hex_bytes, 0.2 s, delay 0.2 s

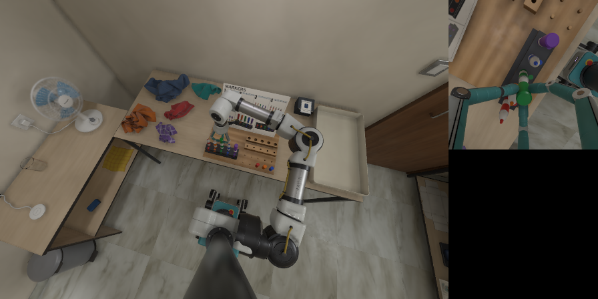R -17 818 377, 1 100 0, -27 0 -96, 17, tips 0 -14 198, 13 8 199, -14 8 199. Base. Camera 1000, 0 93 36, 100 0 0

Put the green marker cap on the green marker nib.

8047F6857800800800FBF8008008008008008007F480080C800800800
